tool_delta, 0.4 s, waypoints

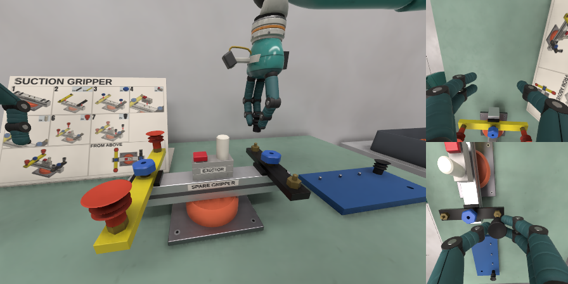R 101 62 314, 0 100 -1, -16 1 99, 16, tips 0 -18 145, 12 15 147, -12 15 146. L -311 72 180, 0 100 0, -16 0 99, 69, tips 0 44 145, 12 -43 147, -12 -43 147. Base. Head -24 20. Camera 228, 0 34 94, 100 0 0

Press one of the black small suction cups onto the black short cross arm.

R499500519500500500485t500517493i500483493m500487495 L500500500500500500501t500500500i500500500m500500500 B500500500
